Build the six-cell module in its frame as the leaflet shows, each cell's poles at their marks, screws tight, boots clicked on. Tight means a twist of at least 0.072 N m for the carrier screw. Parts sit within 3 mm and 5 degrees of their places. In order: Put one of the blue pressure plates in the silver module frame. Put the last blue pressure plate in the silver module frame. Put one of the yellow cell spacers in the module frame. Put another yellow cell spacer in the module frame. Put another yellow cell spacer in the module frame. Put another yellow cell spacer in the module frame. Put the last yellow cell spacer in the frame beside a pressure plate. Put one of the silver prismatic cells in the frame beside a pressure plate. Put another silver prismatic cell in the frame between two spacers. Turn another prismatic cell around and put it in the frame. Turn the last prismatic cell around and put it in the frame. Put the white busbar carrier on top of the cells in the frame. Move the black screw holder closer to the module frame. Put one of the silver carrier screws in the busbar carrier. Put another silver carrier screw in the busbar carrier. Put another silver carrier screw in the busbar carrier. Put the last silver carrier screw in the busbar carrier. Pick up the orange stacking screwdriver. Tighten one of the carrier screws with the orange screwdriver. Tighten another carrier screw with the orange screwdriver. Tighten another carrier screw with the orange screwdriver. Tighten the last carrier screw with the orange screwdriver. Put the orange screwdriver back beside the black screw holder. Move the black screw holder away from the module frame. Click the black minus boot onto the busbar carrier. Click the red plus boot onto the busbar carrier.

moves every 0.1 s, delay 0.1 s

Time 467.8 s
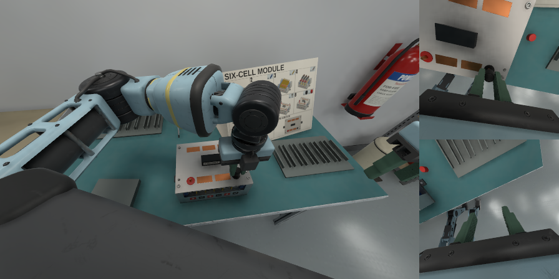C549 R595569285500600500600500493052e640537227 L522589297500600500599500514019e449544320 E516549

L500508500
L500509500
L500508500
L500507500
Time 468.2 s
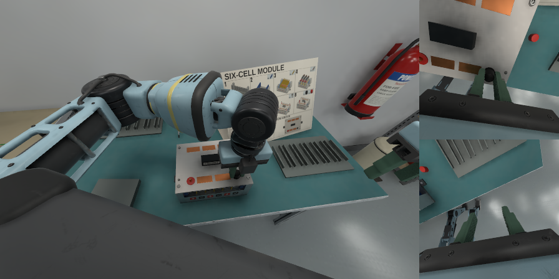C549 R595569285500600500600500493052e640537227 L522592297500600500599500514019e449546320 E516549

hold
hold
L500504499
L500501499
L500499499
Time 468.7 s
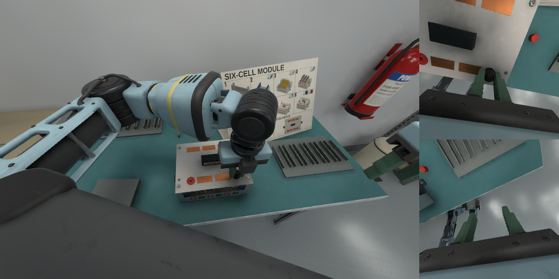C549 R595569285500600500600500493052e640537227 L522592297500600500599500514019e449546320 E516549

L500497499
L500496499
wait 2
L500496499500500500513
hold
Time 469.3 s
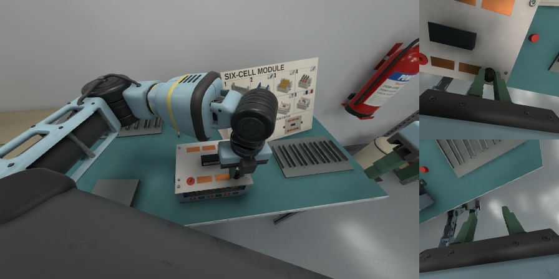C549 R595569285500600500600500493052e640537227 L522592297500600500599500514021e448546319 E516549

hold
hold
R498502502500502500500 L500497501
R493505506500505500500 L500491501e500491500
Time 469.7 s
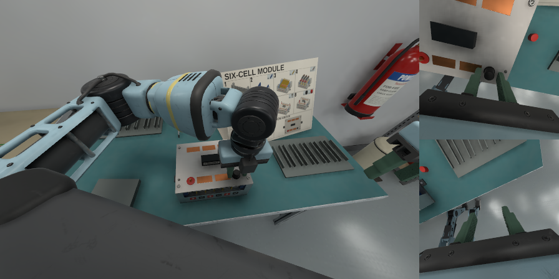C549 R595569285500600500600500492052e640537227 L522591297500600500599500514032e449546319 E516549

R484510512500510500500 L496484501
R474516520500517500500 L489480504
R465522527500523500488 L477483508
R459526532500527500500 L464490512
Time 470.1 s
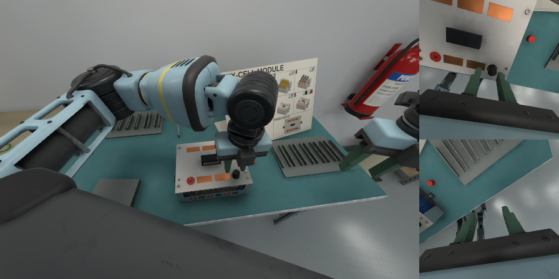C549 R586575292500600500596500472052e637539235 L519584299500600500599500514032e446542320 E516549

R456528534501529499500 L453496515
R454529535501530499500 L446498517
R454528535501530500500e467509542 L442498518500500500540
R455528535501530500500e464509539 L441498518500500501540e437500485
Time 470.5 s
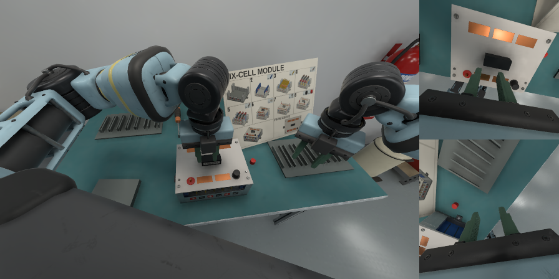C549 R566587306500600499575499434040e626543254 L498582305501600500599499514032e426542319 E516549

R458526533501528500500 L441499517500500501540e440500479
R460525531501527500500 L441498516500500500527e441500473
R467526525501522500500 L441498512e444500468
R477526518501515500500 L440498507e445499462
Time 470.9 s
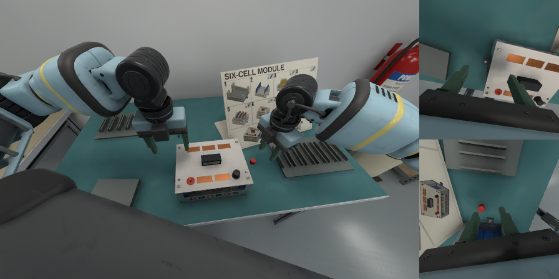C549 R548599320500600499542499409040e609547270 L471581312501600500599499514080e399542309 E516549

R488524510501509500500 L440498502e448499457
R495520504 L440498499e454498453
R499514501 L439498498
L439498497
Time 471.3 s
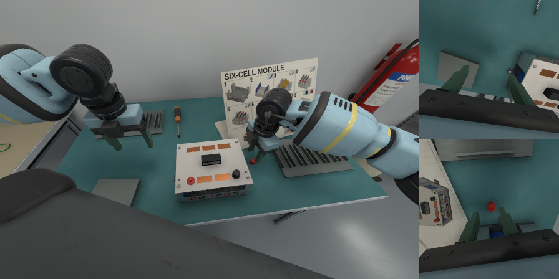C549 R543609324500600500531500405040e602553274 L444581313501600500599499514080e375542290 E516549

L443498497
L449498497
L461498498
L475499499
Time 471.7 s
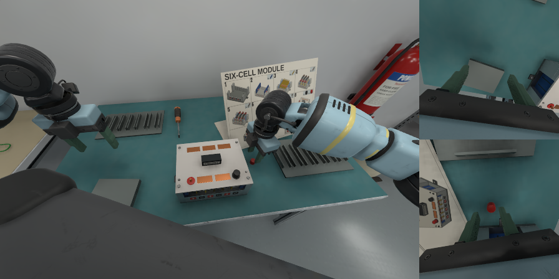C549 R543609324500600500531500405040e602553274 L421580312501600500599499514080e361540267 E516549

L487500500
L495500501
hold
L500500500
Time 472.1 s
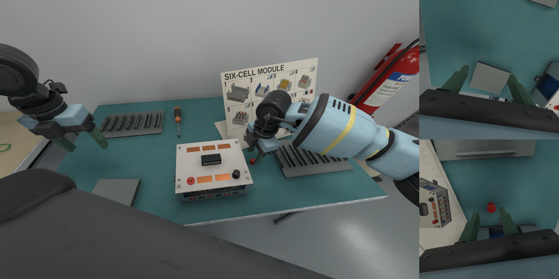C549 R543609324500600500531500405040e602553274 L415580312500600500599500514080e359540260 E516549

hold
R500502500
R501506499500501500500
R501511498
R501516498
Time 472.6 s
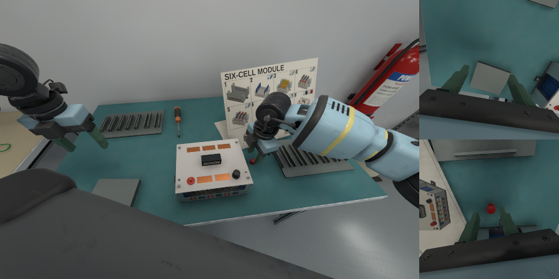C549 R543611323500600500531500405040e602554274 L415580312500600500599500514080e359540260 E516549

R501517498500500501500
R501513498
R501508499500500500460
R500503499
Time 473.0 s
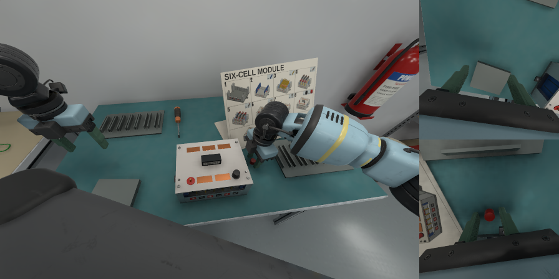C549 R544617323499600500531500405039e602557272 L415580312500600500599500514080e359540260 E516549

hold
hold
hold
hold
R500496500
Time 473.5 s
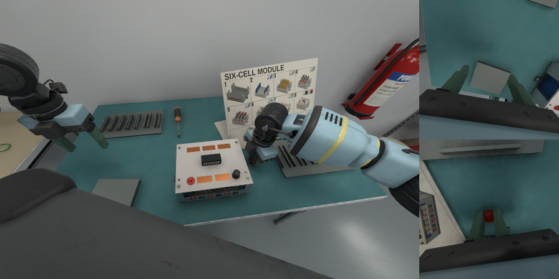C549 R544618322500600500531500405019e602558272 L415580312500600500599500514080e359540260 E516549

R500490500
R500478500
R500463500
R500451500
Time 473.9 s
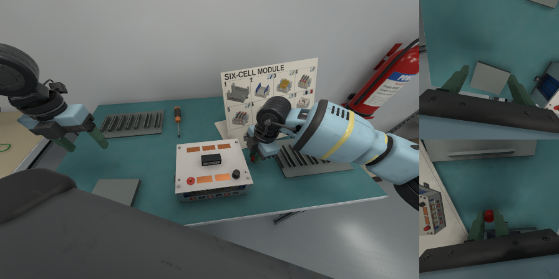C549 R544611322500600500531500405019e603555273 L415580312500600500599500514080e359540260 E516549

R500445500
R499450499499499500500
R497460498499498500500
R489475495500493500500
